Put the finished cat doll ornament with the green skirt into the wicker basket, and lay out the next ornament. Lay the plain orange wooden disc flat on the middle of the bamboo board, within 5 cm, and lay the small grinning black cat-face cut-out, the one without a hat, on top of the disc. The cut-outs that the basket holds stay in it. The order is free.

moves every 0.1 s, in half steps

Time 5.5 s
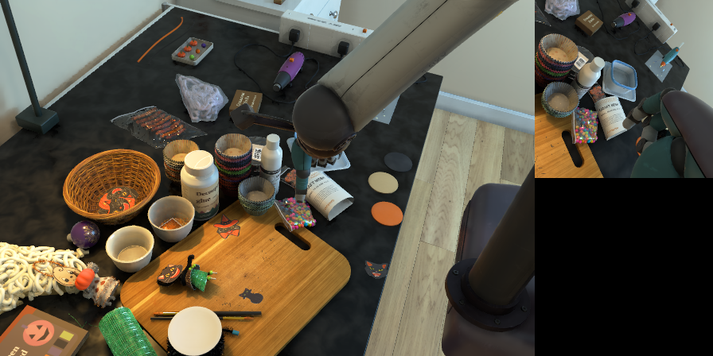C545 R522636392500600500515500599046t515505625i516588626m506543575r490540566l479539560e576513365

R371556450
R375568449e391586498
R382578451
R391588455
R403592460
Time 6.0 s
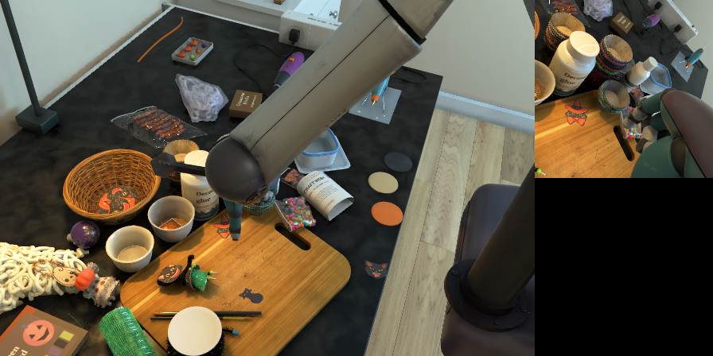C545 R498650382501600500515500599046t515505625i516588626m506543575r490540566l479539560e555529365

R415592464
R429584471
R441572477
R455558482
R467544487
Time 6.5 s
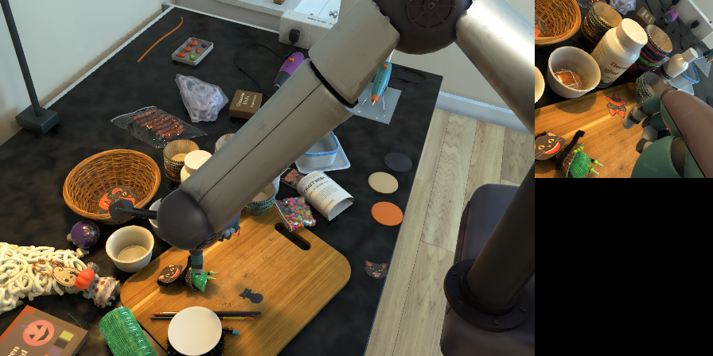C545 R485665377501600500515500599046t515505625i516588626m506543575r490540566l479539560e542547363

R480530489
R490516495
hold
hold
hold
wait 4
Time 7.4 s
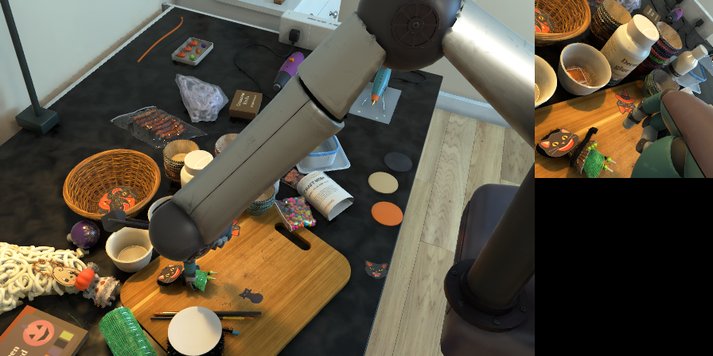C545 R483668376500600500515500599046t515505625i516588626m506543575r490540566l479539560e540551362

R504514501
R506532500500502500500e488524493
R507556502500504500500
R507570502
R504570501501504502500
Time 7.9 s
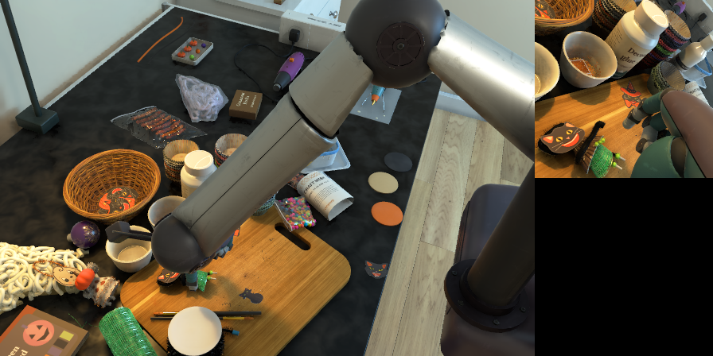C545 R483676377501600500516500599046t515505625i516588626m506543575r490540566l479539560e537556361

R504564501
R504550501
R504538501
R502522501
hold
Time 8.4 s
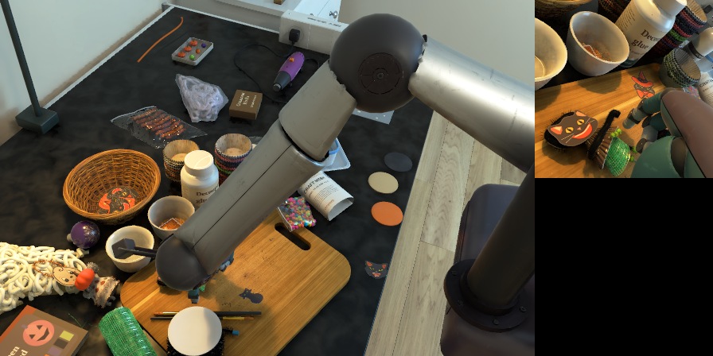C545 R484685377500600500517500598046t515505625i516588626m506543575r490540566l479539560e535563361

R502504499
hold
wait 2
Rt500504500i500496500
Rt500510500i500490500
Rt500510500
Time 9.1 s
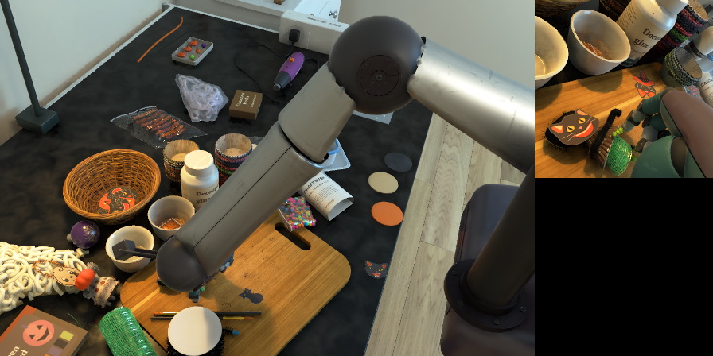C545 R483685377500600500517500598036t515511625i516581626m506543575r490540566l479539560e535564361

Rt500510500i500490500
Rt500509500i500488500
Rt500509500i500487500
Rt500510500
Rt500510499i500493499
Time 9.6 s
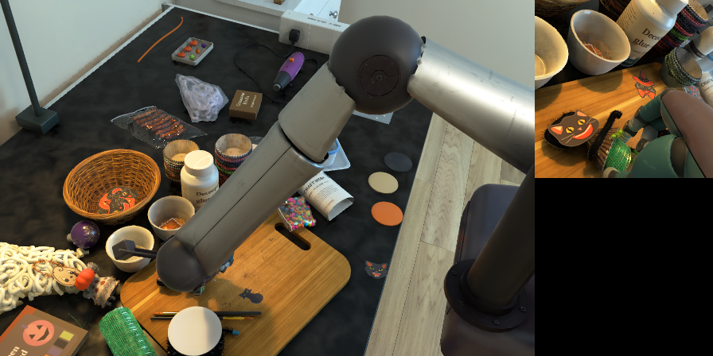C545 R483685377500600500517500598016t515524625i516567626m506543575r490540566l479539560e535564361

Rt500505499i500492498m500500499r500500499l500500499
Rt501511497i502484495m500500497r500500497l501501498
Rt502519494i503477492l501500497
Rt502521494m500500497r500500497l501501497
Rt502523493i503479493m500500497r500500497
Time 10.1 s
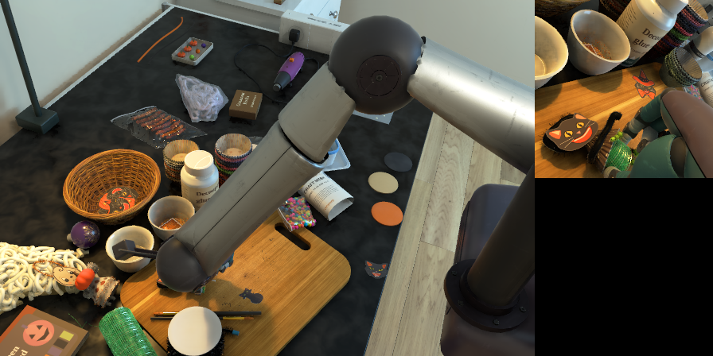C545 R483685377500600500517500598015t515524624i515563625m506543571r490540563l479540556e535564361

Rm500500497r500500497l501500498
Rm500500497r500500497l500500498
hold
Ri504478492m500500497r500501497l500500498
hold
Rm500500497r500501497l500501498
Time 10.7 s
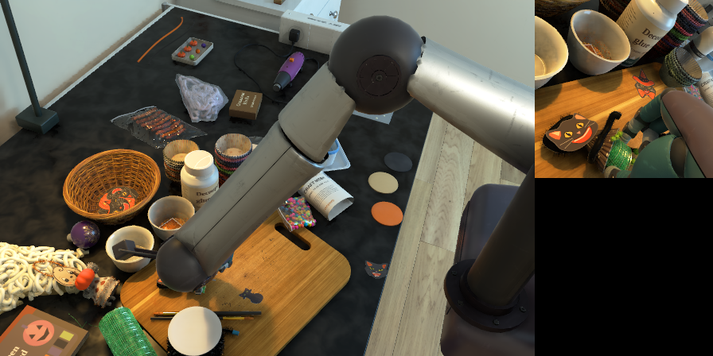C545 R483685377500600500517500598014t515525624i516564626m506544566r490541558l479540553e535564361

R502496499
R502484499m500501498r500501498
R502470499
R501448502m500501498r500501499l500501499
R501432502e517452501
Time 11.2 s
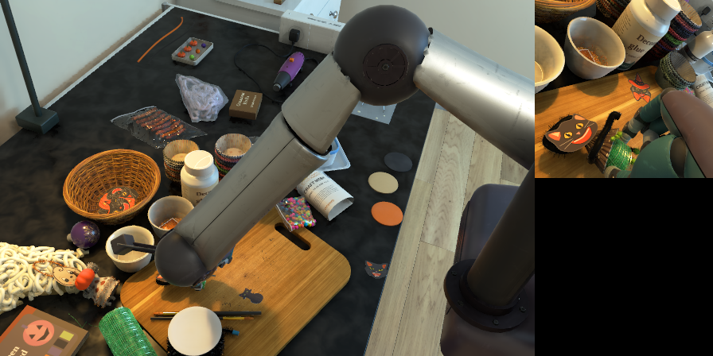C545 R483681377500600500517500598015t514525624i516564626m506545563r490542556l478541551e535561361

R501426502
R502434499
R502454499
hold
hold
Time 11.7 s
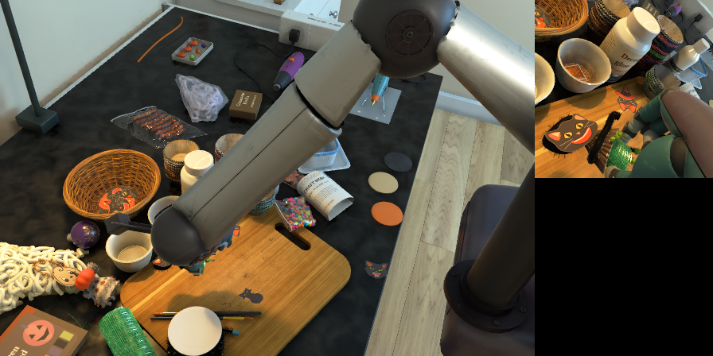C545 R483671377500600500517500598015t514525624i516564626m506545562r490542556l478542551e539553362

hold
hold
R502480499
R502458499t504522494r499501500
R498426507
R490404517500498500500e529446506
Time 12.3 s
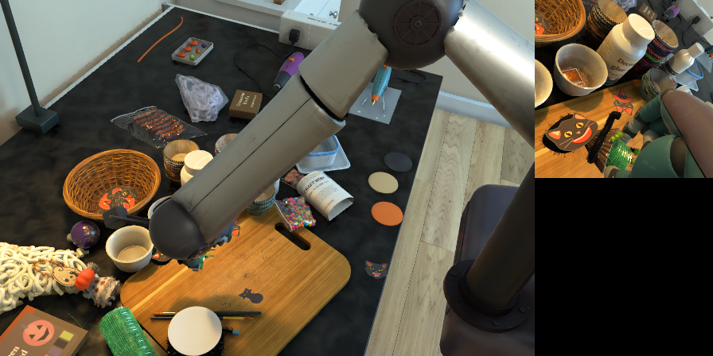C545 R483666377500600500517500598015t515525624i516564626m506545562r490543556l478542551e540549362

R474396541502490499500
R456400563504480499500
R440424582508468498500
R430448589510460499500
R427474592513454500500
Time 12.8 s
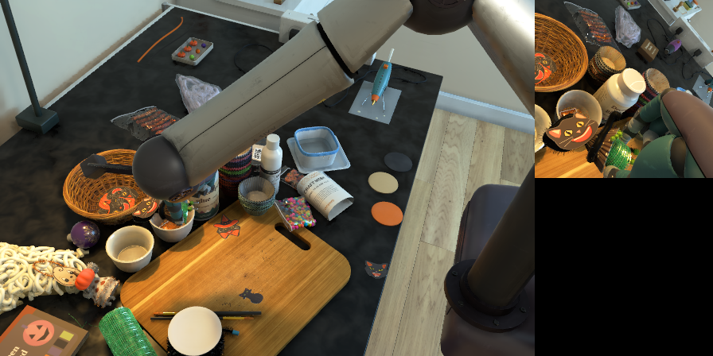C545 R474649388500600503503497600015t516525624i516564626m506545562r490543556l478542551e545543366

R425488593513452500500e495526526
R425494595513450502500
R426496596511450503500
R426500596512450505500
R425502599512450507500
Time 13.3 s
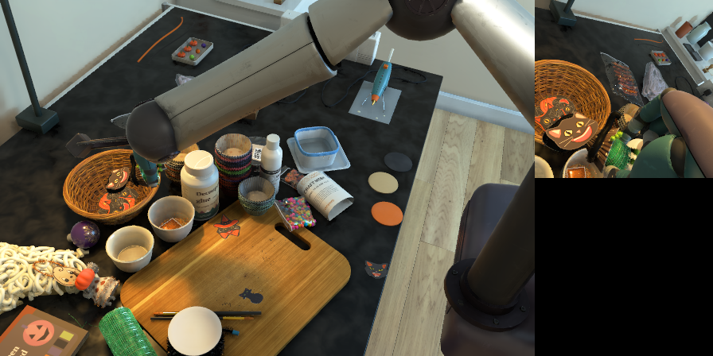C545 R459647407498599511471489595015t516525624i516564626m506545562r490543556l478542551e545548372

R426512596512450507500
R428524596512450507500
R433552590510454507500
R439580582509460508500
R455608561506472507500e479632521
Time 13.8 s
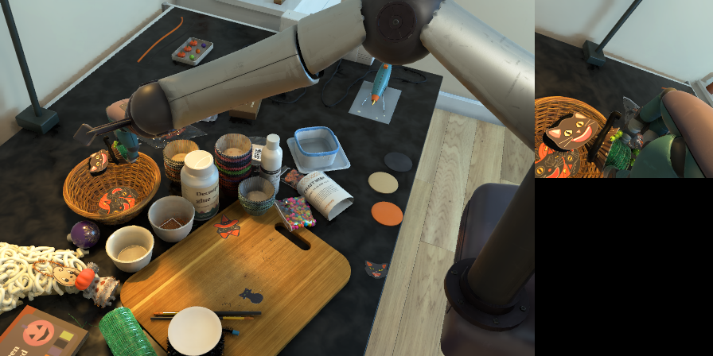C545 R445654425490598515444482581015t516525624i516564626m506545562r490543556l478542551e543563381

R471624542
R485624521
R493616506
R500600500
R501584496
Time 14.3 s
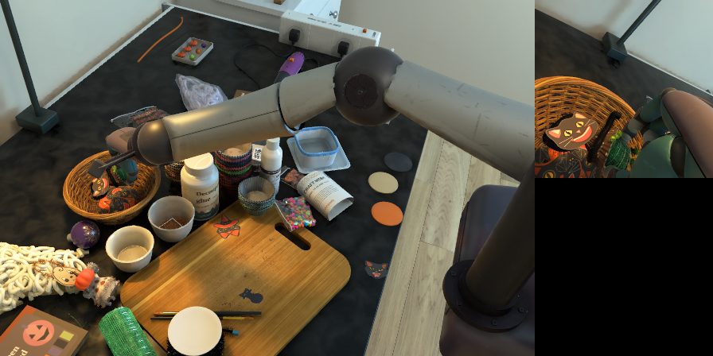C545 R441676431488598516439480576015t516525624i516564625m506545562r490543556l478542551e540586381

R503564497
R503548497
hold
R503514497
Rt502522493
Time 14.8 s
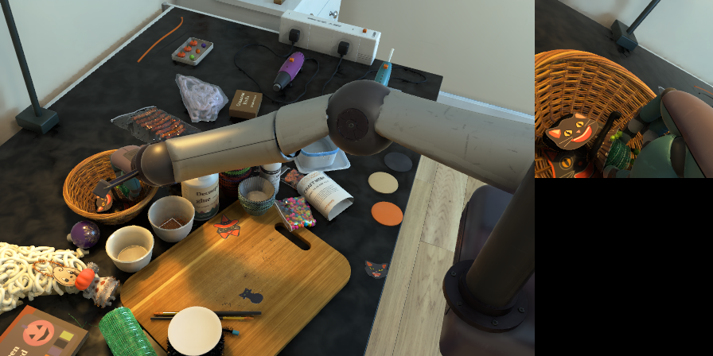C545 R441686431487598516439479576015t516525624i516564625m506545562r490543556l478542551e540595380

hold
hold
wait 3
R505498496
hold
hold
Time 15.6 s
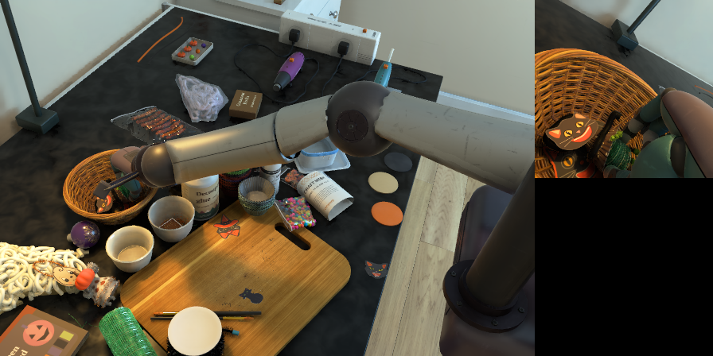C545 R441686430487598516439479576015t516525624i516564626m506545562r490543556l478542551e540595380

hold
hold
Rt500511498i501489497
Rt500499500i500499500
Rt500498500i500502500
Rt500497500i500504500
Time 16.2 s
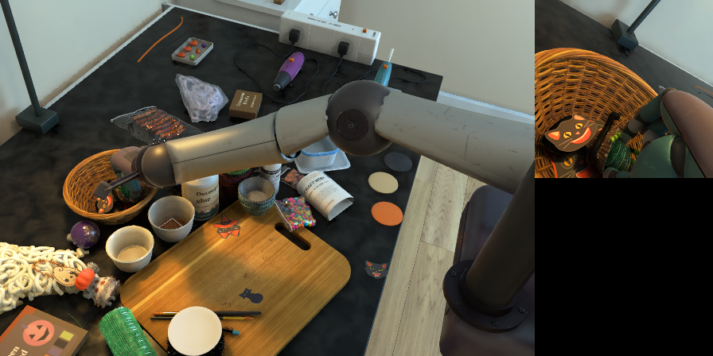C545 R441686430487598516439479576018t515522625i516565626m506545562r490543556l478542551e540595380

Rt500491500i500512500m500499503r500499502l500499501
Rt500489500i500515500m500499507r501497503l501497503
Rt500494500i500510500m500498507r500498506l500499504
Rm500499507r500499504l501499503
Rt500501500m500500505l500501504
